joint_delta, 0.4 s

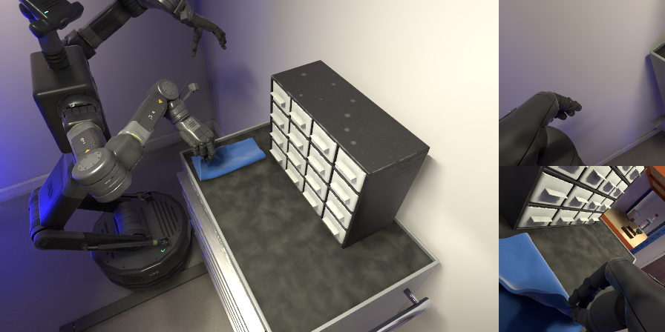R joints -4 103 23 138 66 -108 108, 336 -430 71, 5 -13 -99, 45 -88 14, 0, tips 14 37 125, 25 49 125, 7 52 126, -10 43 56, -22 42 51. L joints 119 6 -80 81 76 -97 73, 500 -62 201, 0 0 -100, -100 0 0, 96, tips 15 12 123, 21 -106 124, 4 -106 125, -13 -107 122, -28 -104 102. Torso joints 252. Camera 162 -1134 796, 27 62 -74, 90 -44 -4

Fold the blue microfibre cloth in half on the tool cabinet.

R407694495510625545788500t502518494i496491496m499490496r500500500l500500500 L500499500500500500500500
